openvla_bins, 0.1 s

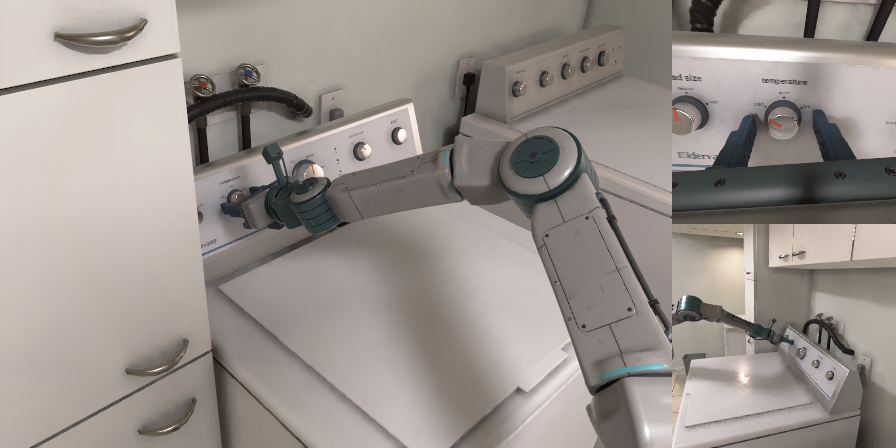R -171 -43 1123, -64 -6 77, 70 -47 54, 56. Camera 687, 3 -85 -53

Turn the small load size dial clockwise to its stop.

132 129 122 128 128 128 129
